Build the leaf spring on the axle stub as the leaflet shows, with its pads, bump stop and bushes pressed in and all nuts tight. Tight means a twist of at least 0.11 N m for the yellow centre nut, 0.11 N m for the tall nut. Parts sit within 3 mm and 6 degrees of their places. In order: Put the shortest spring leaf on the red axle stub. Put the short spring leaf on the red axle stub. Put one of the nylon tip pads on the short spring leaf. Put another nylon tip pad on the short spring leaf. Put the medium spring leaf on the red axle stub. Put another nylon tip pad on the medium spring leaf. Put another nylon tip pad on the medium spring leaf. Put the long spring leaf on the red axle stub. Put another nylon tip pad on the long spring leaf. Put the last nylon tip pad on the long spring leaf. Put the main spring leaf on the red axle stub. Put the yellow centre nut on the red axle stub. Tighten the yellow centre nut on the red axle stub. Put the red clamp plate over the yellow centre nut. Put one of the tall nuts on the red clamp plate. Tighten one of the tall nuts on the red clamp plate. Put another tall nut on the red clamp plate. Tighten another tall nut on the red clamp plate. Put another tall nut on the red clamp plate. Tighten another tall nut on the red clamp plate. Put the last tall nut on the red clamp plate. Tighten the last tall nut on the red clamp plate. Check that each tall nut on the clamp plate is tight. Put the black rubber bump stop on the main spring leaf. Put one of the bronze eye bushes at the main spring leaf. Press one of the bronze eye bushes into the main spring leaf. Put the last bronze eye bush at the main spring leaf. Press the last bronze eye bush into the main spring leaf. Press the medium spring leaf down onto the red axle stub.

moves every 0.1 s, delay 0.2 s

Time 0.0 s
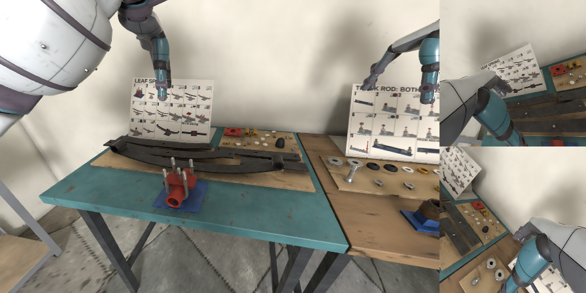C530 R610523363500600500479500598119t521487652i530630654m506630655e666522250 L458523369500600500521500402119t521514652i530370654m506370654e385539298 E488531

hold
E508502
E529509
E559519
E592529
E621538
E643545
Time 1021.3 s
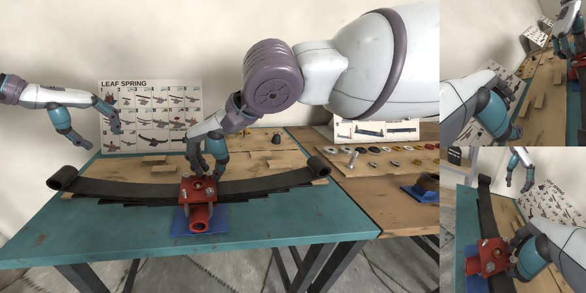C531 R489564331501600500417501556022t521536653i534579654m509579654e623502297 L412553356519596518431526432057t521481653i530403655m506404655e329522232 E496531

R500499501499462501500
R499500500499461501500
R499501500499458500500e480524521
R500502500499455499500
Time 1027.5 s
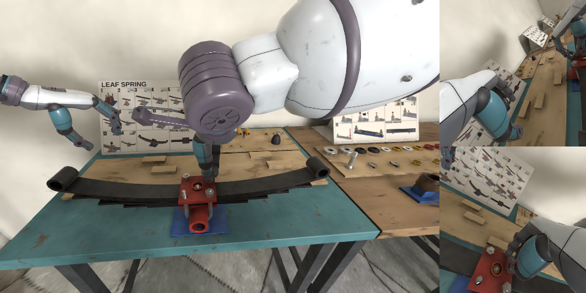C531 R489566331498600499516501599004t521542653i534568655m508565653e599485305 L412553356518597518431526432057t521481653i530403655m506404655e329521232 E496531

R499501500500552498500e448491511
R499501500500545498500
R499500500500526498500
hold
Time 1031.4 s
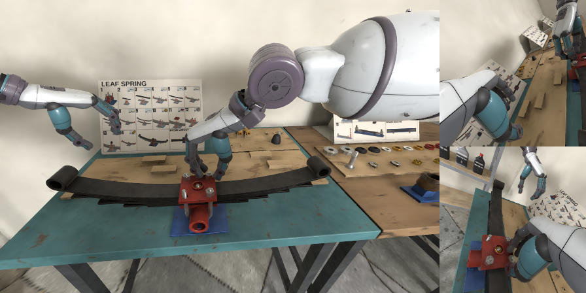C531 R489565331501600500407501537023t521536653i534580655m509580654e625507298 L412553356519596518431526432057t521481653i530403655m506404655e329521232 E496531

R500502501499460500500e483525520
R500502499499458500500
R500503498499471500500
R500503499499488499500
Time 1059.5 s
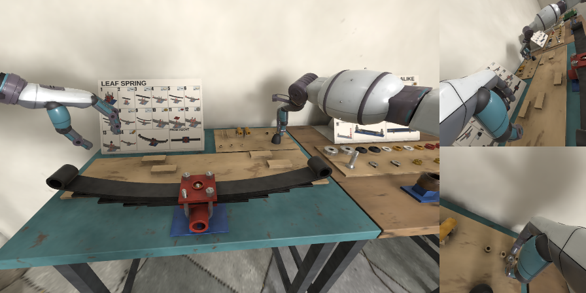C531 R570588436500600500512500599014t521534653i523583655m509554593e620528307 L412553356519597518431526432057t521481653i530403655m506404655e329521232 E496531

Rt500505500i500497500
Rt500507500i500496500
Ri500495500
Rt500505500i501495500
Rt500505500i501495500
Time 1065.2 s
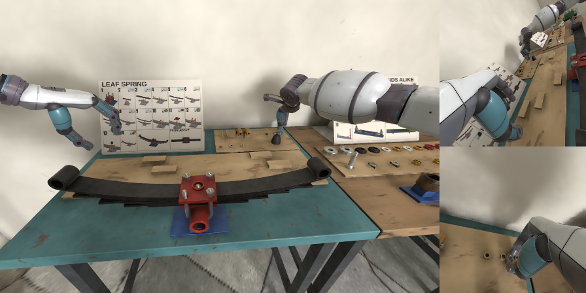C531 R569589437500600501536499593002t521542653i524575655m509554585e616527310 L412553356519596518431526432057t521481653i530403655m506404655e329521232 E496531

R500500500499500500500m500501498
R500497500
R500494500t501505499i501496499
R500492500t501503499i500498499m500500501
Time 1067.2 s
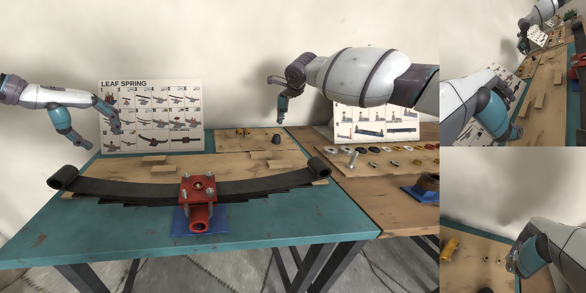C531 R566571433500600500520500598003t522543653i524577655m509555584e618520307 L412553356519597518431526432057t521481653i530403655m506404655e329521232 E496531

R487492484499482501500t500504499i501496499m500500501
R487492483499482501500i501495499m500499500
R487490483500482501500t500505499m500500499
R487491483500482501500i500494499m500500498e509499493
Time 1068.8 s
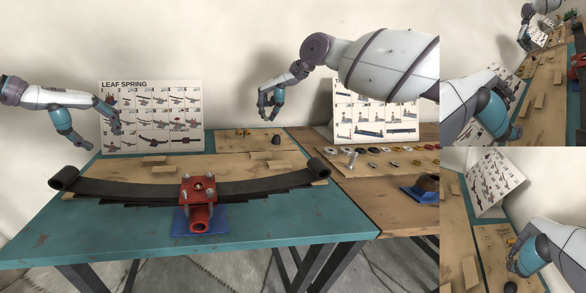C531 R542557405500600501426500567002t522543654i524576655m509555581e628523299 L412554356519596518431526432057t521481653i530403655m506404655e329521232 E496531

R483501479499482501500
R483501478499482500500e496503504
R482500478499482500500
R481499479499482500500
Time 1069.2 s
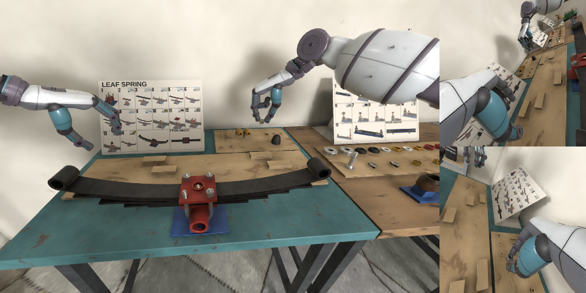C531 R535556396500600501411499545002t522543654i524576655m509555581e627525300 L412554356519597518431526432057t521481653i530403655m506404655e329521232 E496531

R482499480499482500500
R483499481499482500500
R483498480499482500500e491500507
R483499480498482500500
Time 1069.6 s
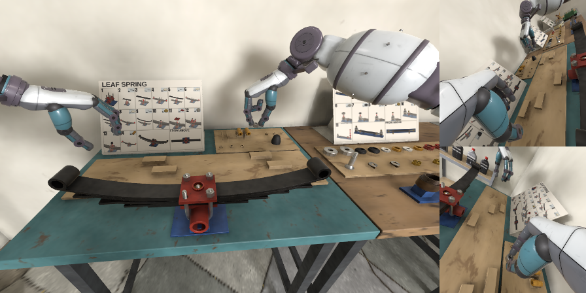C531 R528555388500600501402500520002t522543654i524576655m509555581e625527303 L412554356519597518431526432057t521481653i530403655m506404655e329521232 E496531

R483499480499482500500
R482501480499483500500
R481501480499483500500
R482500480499482500500e486500510
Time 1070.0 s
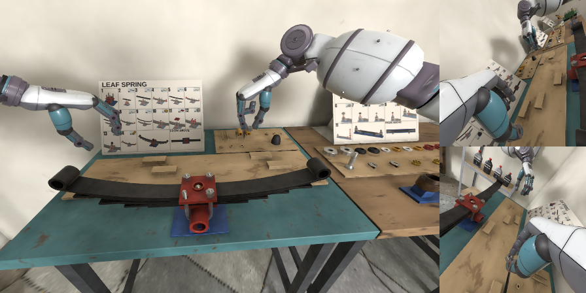C531 R521555379500600501400500494002t522543654i524576655m509555581e621528306 L412554356519597518431526432057t521481653i530403655m506404655e329521232 E496531

R482500480499482499500
R482499480499482499500
R482499481499482500500
R482498480500482500500
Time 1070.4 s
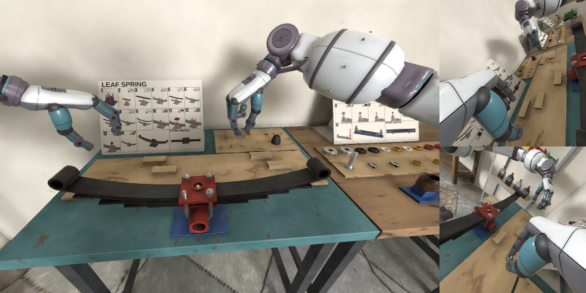C531 R513555371500600500405500469002t522543654i524576655m509555581e616528310 L412554356519597518431526432057t521481653i530403655m506404655e329521232 E496531

R483499480500482500500e485498509
R482499480499482500500t501504498i501496498
R482498482499483500500t501505498i501495498
R482498481499483500500
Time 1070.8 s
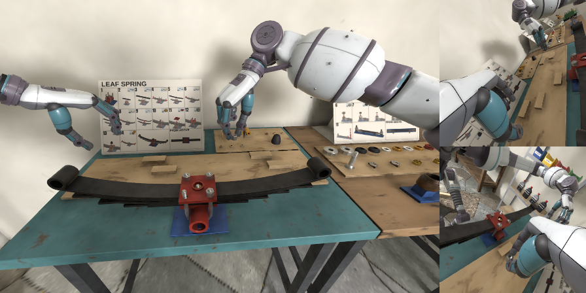C531 R505554362500600501417500445002t522543654i524576655m509555581e610528313 L412553356519597518431526432057t521481653i530403655m506404655e329521232 E496531

R484501479500482499500
R485501478500482499500t501503500i500497500m500500501e483499508
R485500477499482500500m500499502
R486500478499482500500m500499503
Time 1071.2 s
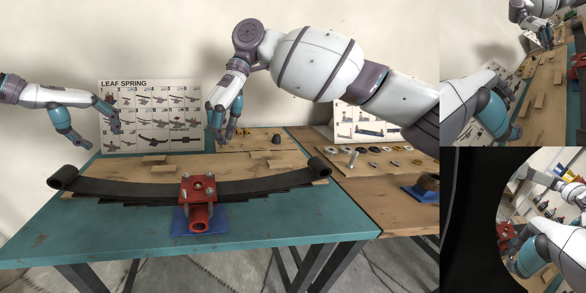C531 R498553353500600501434501425002t522543653i524576654m509555581e602529318 L412553356519597518431526432057t521481653i530403655m506404655e329521232 E496531

R487501478500482500500t500503499e483500507
R488501478500483500500
R488501477499483499500
R486502478499482499500
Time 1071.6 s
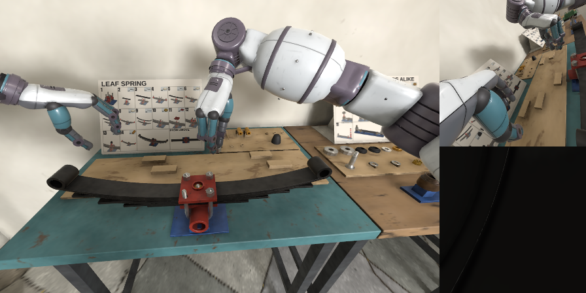C531 R493554344500600501455500410002t522543653i523577655m509554584e595529321 L412553356519597518431526432057t521481653i530403655m506404655e329521232 E496531

R484502478500482500500e479499507
R485502478500482500500
R487501478500482500500
R486501478499482499500e478498506
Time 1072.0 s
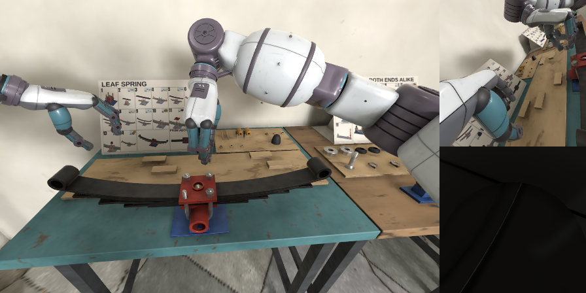C531 R487555335500600500480500402002t522542653i523577655m509554584e587530324 L412554356519597518431526432057t521481653i530403655m506404655e329522232 E496531

R485501478499483499500e478489505
R484501478500483500500e480481503
R487500480500483500500e483477501
R490501483500485500500e484477500
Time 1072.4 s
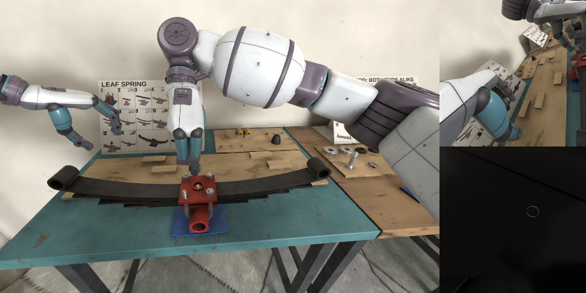C531 R481555325500600500506500400002t522542653i523577655m509554584e578528326 L412554356519597518431526432057t521481653i530403655m506404655e329521232 E496531

R492504486500487500500t501505499i501495499e486486501
R494506490500488500500e489487500 Le500502500
R496508494499489500500t500504499e491486499
R497505496500491500500i500496499
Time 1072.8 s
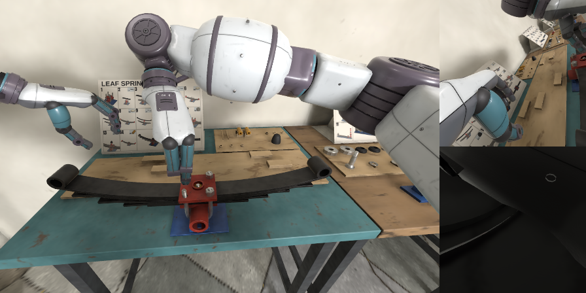C531 R476555318500600500527500404002t522543653i524576655m509554584e571518326 L412552356519597518431526432057t521481653i530403655m506404655e329520232 E496531

R499508496500494500500
R499506498500495500500m500500501e496497500
R499504500500496500500e497491499
hold
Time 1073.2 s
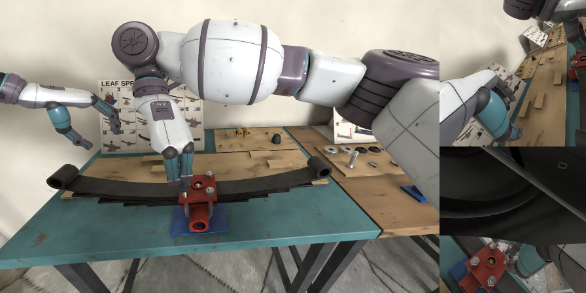C531 R475559317500600500539500408002t522543653i523576655m509554584e568516327 L412553356519596518431526432057t521481653i530403655m506404655e329521232 E496531

R500501499
hold
hold
R499501499
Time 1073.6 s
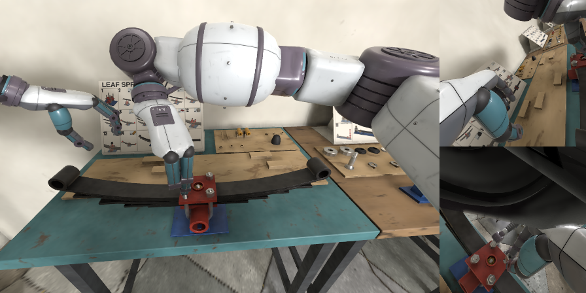C531 R475560317500600500541500409002t522543653i523576655m509554585e568515326 L412554356519597518431526432057t521481653i530403655m506404655e329521232 E496531

R498502498
R498503498
R499503499
R499503499
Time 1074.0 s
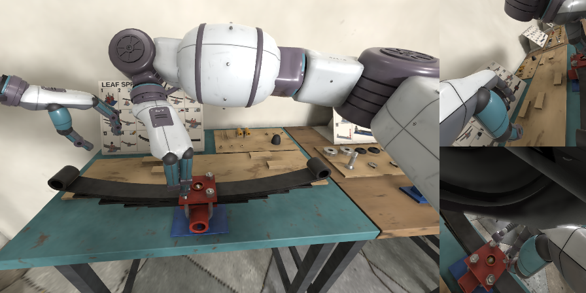C531 R474561316500600500541500409002t522543653i523576655m509554585e567515326 L412554356519597518431526432057t521481653i530403655m506404655e329521232 E496531

R500502499
R500502500
R499503501
hold
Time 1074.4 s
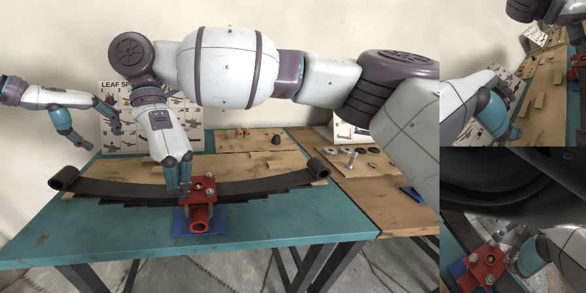C531 R474562316500600500541500409002t522543653i523576655m509554585e567516327 L412554356519597518431526432057t521481653i530403655m506404655e329521232 E496531

hold
hold
hold
R501501500t500501500i500499500
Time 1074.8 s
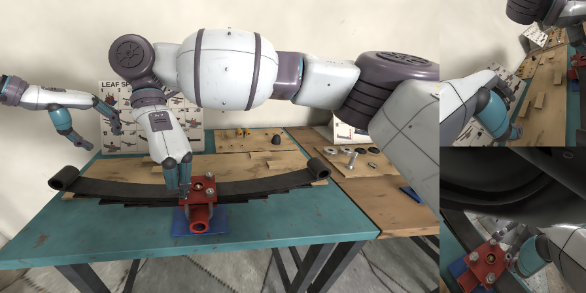C531 R474563316500600500541500409000t522545653i524575655m509554585e567516327 L412554356519597518431526432057t521481653i530403655m506404655e329521232 E496531

R501502500t500499500i500501500
R500502500
R500502500i500501500
R501500500t501499500i500501500
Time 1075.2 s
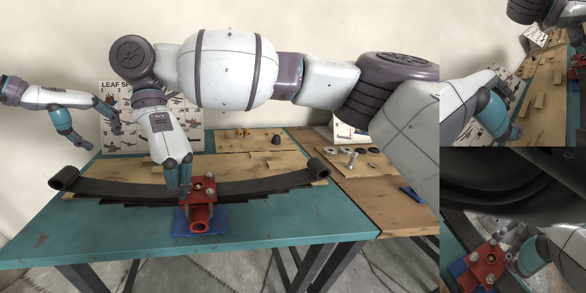C531 R474563316500600500541500409001t521544653i524576655m509554585e567516327 L412554356519596518431526432057t521481653i530403655m506404655e329521232 E496531

R502497501500499500500t501498500i500502500e501493499
R503494501500493500500t500494500i499505500e497484497
R503491500500487500500t500490500i499508500m500500503e495476495
R503491499500484500500m500499504e492472494
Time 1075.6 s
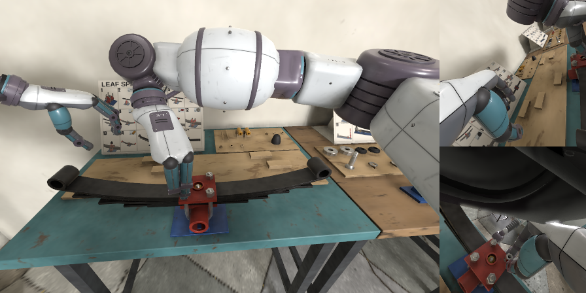C531 R475562316500600500543500409003t522542653i524577655m509554585e567515326 L412553356519597518431526432057t521481653i530403655m506404655e329521232 E496531

R503493499500485500500m500500506e492475494
R502495500500490500500i500501500m500500503
Rt500499501m500500503
R500500501m499500502
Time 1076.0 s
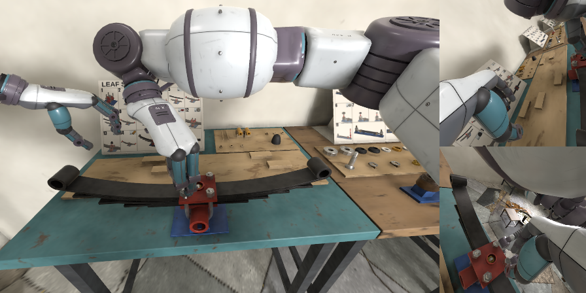C531 R476559316500600500561500421015t522533653i523585655m509554590e565505324 L412553356519596518431526432057t521481653i530403655m506404655e329521232 E496531

Rt500499500
hold
Rt500495500i500506501m500501505
Rt500481502i502519502m499503523
Rt500466501i505533501m498528550
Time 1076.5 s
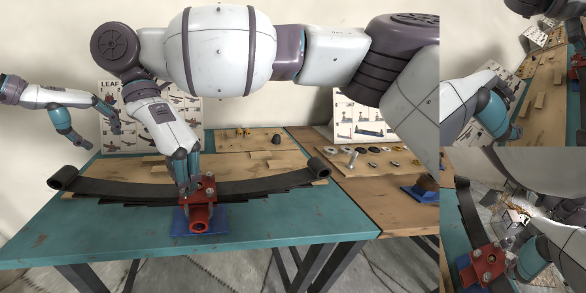C531 R476559316500600500562500421017t521532653i523585655m508554593e564504324 L412553356519597518431526432057t521481653i530403655m506404655e329521232 E496531

Rt500464499i509535498m498567554
Ri507522497m501565535
Rt500485497i506513497m503543510
Rm503520500
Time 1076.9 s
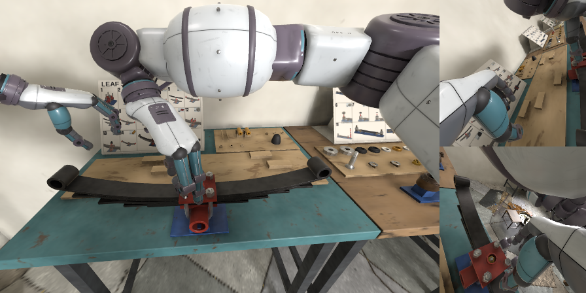C531 R476559316500600500562500421077t521501655i528617657m506580644e564504324 L412553356519597518431526432057t521481653i530403655m506404655e329521232 E496531

Rm501510500
hold
R500500500501498500500t500504501i500494501m500492500e498493498
R500500500501496500500t500508501i500491501m500488500e497489497
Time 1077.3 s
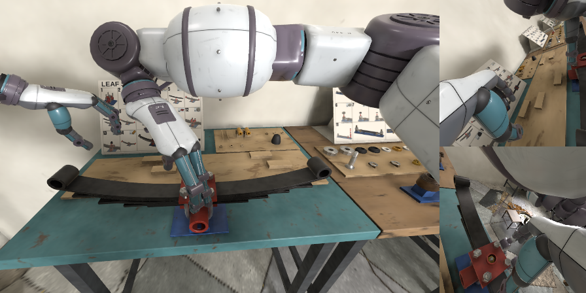C531 R476559316500600500562500421119t521487652i534630654m509628654e564504324 L412553356519597518431526432057t521481653i530403655m506404655e329521232 E496531

R500499499500494500500t500511501i500489500m500488500e496487496
R500499499500493500500t500511500i500490500m500491500e495487496
R500500499500492500500t500511500i500490500m500491500
R500499500500493500500t500510500i500490500m500489500e495495499
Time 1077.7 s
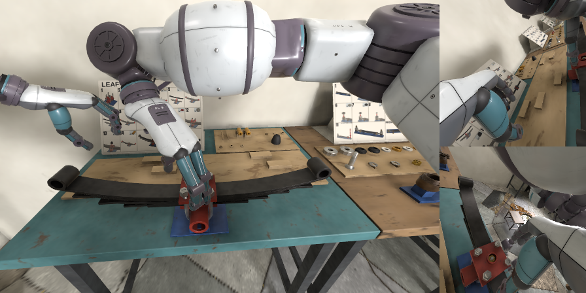C531 R476559316500600500566500425104t522494653i533620655m509618654e563501323 L412553356519596518431526432057t521481653i530403655m506404655e329521232 E496531

R500501500500493500500t500511500i500489500m500489500
R500501501500493500500t500511500i500489500m500489500
R500502500500493499500t500511500i500489500m500489500e496497499
R500501500500494499500t500511500i500489500m500489500e496491497
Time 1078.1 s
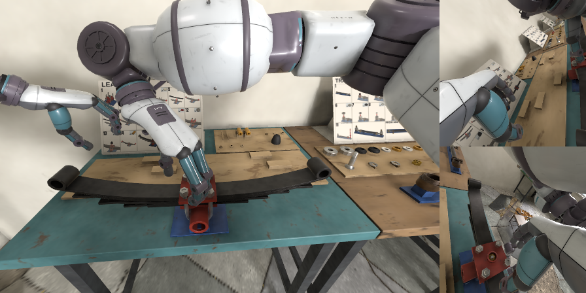C531 R476559316500600500573500432079t522507653i533607655m509606654e562499322 L412554356519597518431526432057t521481653i530403655m506404655e329521232 E496531

R499501500501495500500t500510500i500489500m500489500e497489496
R499501500500496500500t500509500i500489500m500489500e497489496
R500502500500496500500t500509500i500489500m500489500
R500503501500497500500t500509500i500495500m500495500e499496499
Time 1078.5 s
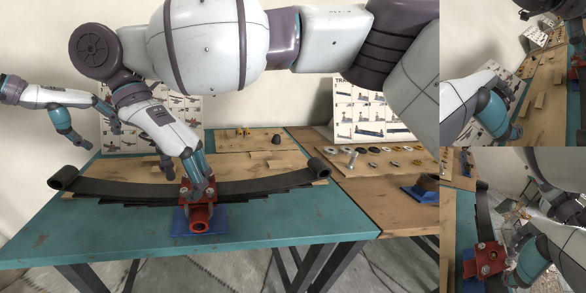C531 R476559316500600500579500439051t522521653i533593655m509592654e560496322 L412553356519596518431526432057t521481653i530403655m506404655e329521232 E496531

R501505501500497500500t500509500i500495500m500496500
R501505501t500501500i500498500
R500505500500498500500t500503499i500495499m500495499
R500505500t500501500i500498500m500499500
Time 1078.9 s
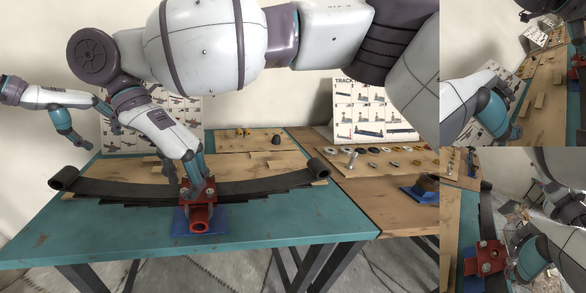C531 R476561316500600500582500443031t522531653i533584655m509583654e559495321 L412554356519596518431526432057t521481653i530403655m506404655e329521232 E496531

R500506499t500501500
R500506499t500504500i500499500m500499500
R500505499t500502500i500501500m500501500
R501504500t500502500i500499500m500499500
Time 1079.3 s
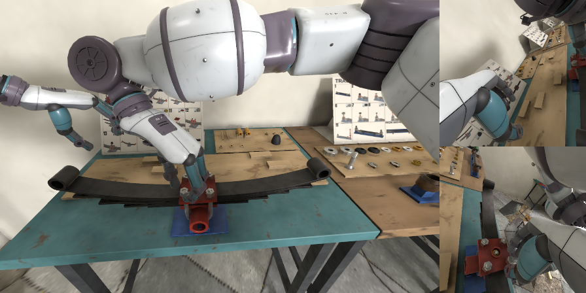C531 R476564316500600500583500445026t522533653i533580655m509580654e559496322 L412554356519597518431526432057t521481653i530403655m506404655e329521232 E496531

Ri500501500m500501500
hold
hold
Rt500503500i500496500m500497500
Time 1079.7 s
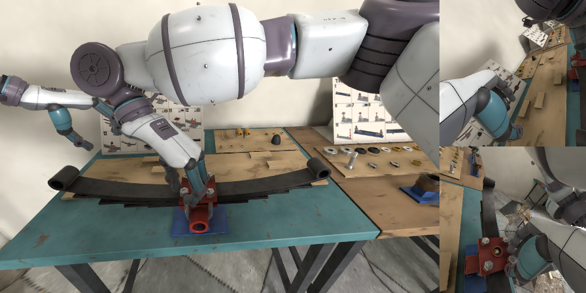C531 R476565316500600500583500445024t522535653i533580655m509580654e559497322 L412554356519597518431526432057t521481653i530403655m506404655e329521232 E496531

Rt500504500m500496500
Rt500504500i500496500m500496500
Rt499504500i500495500m500495500
Rt499499500m500496500
Ri500495500m500495500
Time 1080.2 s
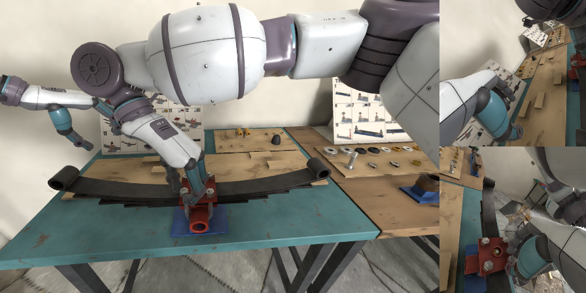C531 R476565316500600500583500445018t522538653i533577654m509577654e559497322 L412554356519597518431526432057t521481653i530403655m506404655e329521232 E496531

Ri500495500m500495500
Rt500499500i500495500m500495500
Ri500495500m500495500
Ri500500499m500495500
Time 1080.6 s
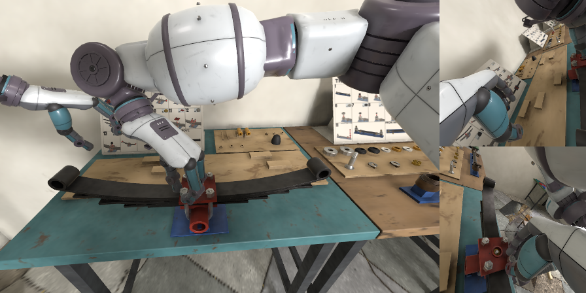C531 R476565316500600500583500445013t521538653i534571655m509571654e559497322 L412554356519597518431526432057t521481653i530403655m506404655e329521232 E496531

Rt501505499i499498499m500499499
Rt501512497i499495498m500497497
Rt501516496i498492498m499495496
Rt501511497i499494498
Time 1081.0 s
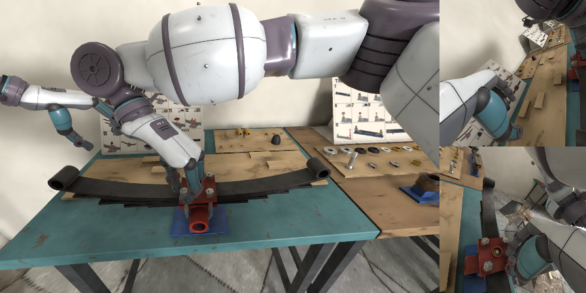C531 R476565316500600500583500445010t521538653i534569654m509568655e559497322 L412554356519597518431526432057t521481653i530403655m506404655e329521232 E496531

R500500500500511500500t501511497i499493498e504497498
R500500500500531500500t501511497e513496497
R500500500500546500500e524496496
R500500500500551501500t501513496i498493497m500495498e532497494
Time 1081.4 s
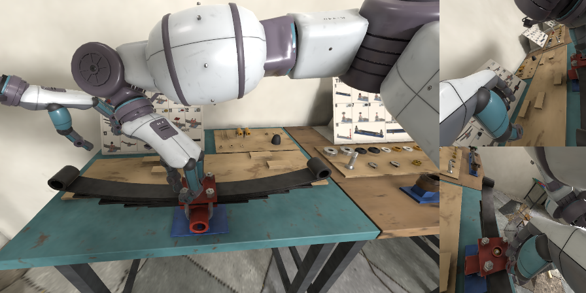C531 R476565316500600500580500440006t521541653i534568655m508567653e560497322 L412553356519596518431526432057t521481653i530403655m506404655e329521232 E496531

R500500500500551501500t502515496i497491497m500494498e541512497
R501500500499551501500e550532501
R501500501499551501500i498491497e554533498
R501500501500552501500i498491496e554525492
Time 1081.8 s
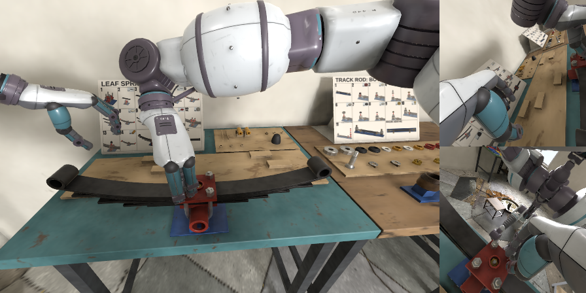C531 R476564316501600501523501403005t521541653i534568654m508567653e571496320 L412553356519597518431526432057t521481653i530403655m506404655e329521232 E496531

R501500500500552501500t501515495e553508483 Le499502500
R502500500500551502500e551491476
R502500500500551502500e547479470
R501500500500551501500
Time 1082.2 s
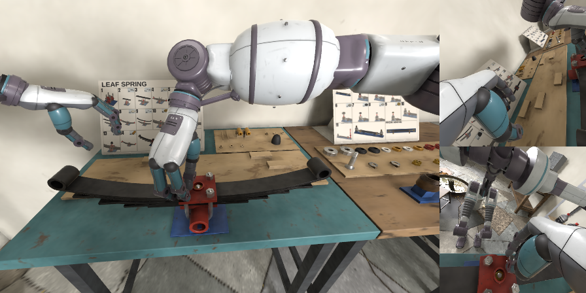C531 R476565316502600500450501413005t522541653i534568655m508567654e592505317 L412553356519596519431526432057t521481653i530403655m506404655e329521232 E496531

R501500500500548501500e529462466
R500500499501542502500
R500500499501538501500e506447465
R501500499501534501500
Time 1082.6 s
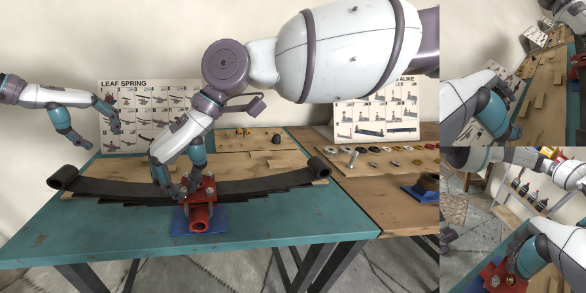C531 R476564316502600499405501469005t521542652i534568654m508567654e607492304 L412553356519596518431526432057t521481653i530403655m506404655e329521232 E496531

R501500499501529500500e497465477
R501500499501526500500e501488491
R501500499501525500500e502498497
R500500499501526500500e498497499
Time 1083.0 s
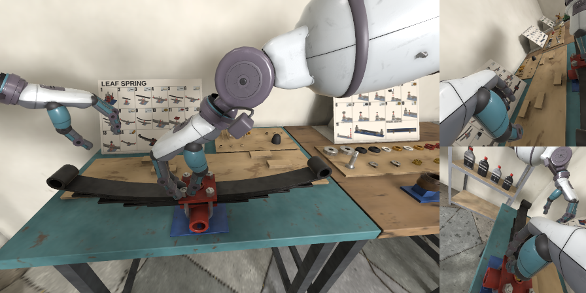C531 R476565316501600499402501518005t521542652i534568654m508567654e608474293 L412553356519596518431526432057t521481653i530403655m506404655e329521232 E496531

R499500499501528500500e496501503
R499500499501530500500i497489496m500493497e494508510
R500500499501533500500e491516519
R500500499501539499500e482524529
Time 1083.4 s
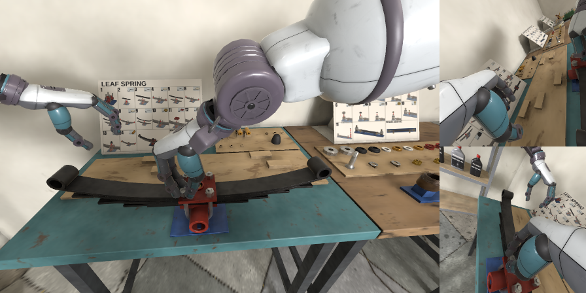C531 R476565316500600499416501554005t521542652i534568654m508567654e607474292 L412553356519596518431526432057t521481653i530403655m506404655e329521232 E496531

R500500499501544499500t502515496m500494498e470530536
R499500499501547499500e458528538
R499500499501548499500e448518534
R499500499500550499500
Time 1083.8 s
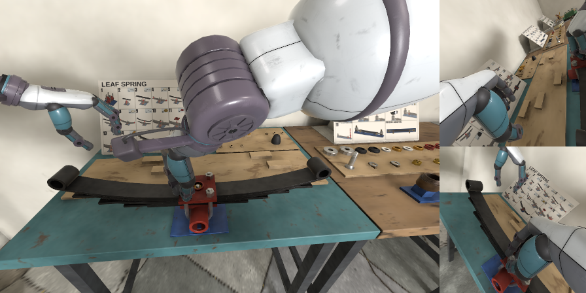C531 R476565316499600499465501594005t521542652i534568655m509567654e597486307 L412553356519597518431526432057t521481653i530403655m506404655e329521232 E496531

R499500500500551498500m499493497
R499501500500550497500e440483507
R500501499500549497500e445477500
R500501499501550498500e451480498
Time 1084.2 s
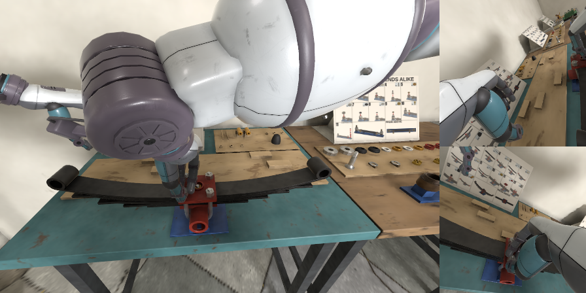C531 R476565316498600499528502596005t521542653i534568655m509567655e580486313 L412553356518597518431526432057t521481653i530403655m506404655e329521232 E496531

R500501499501549498500
R500501499500532498500
R500501500499513498500
hold
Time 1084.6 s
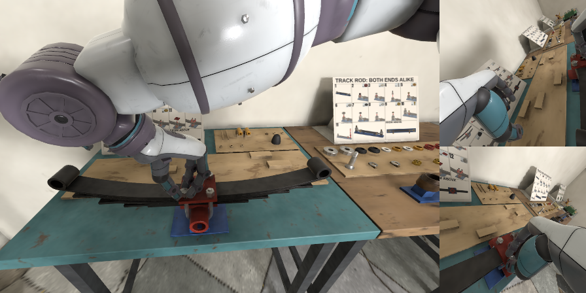C531 R476565316498600501584501554004t521542653i534568655m508567654e561479314 L412553356519597518431526432057t521481653i530403655m506404655e329521232 E496531

hold
Rt501512497i498491497m500495498
Rt500505499i499496499m500498499
Rt500499500i500501500m500501500
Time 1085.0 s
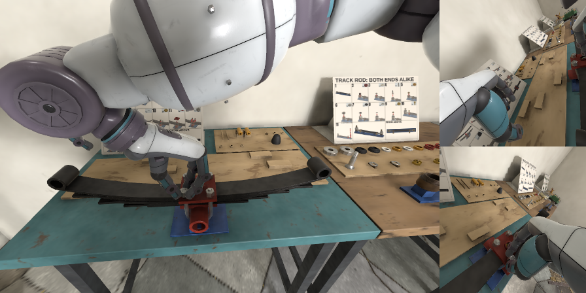C531 R476565316500600500590500544004t521542653i534568655m508566654e558480314 L412553356519597518431526432057t521481653i530403655m506404655e329521232 E496531

hold
Rt500499500m500501500
Ri500501500m500501500
Rt500498500i499503500m500503500
Rt500494500i500509500m500510500
Rt500493500i500512500m500514500
Rt500496500i500509499m501510500
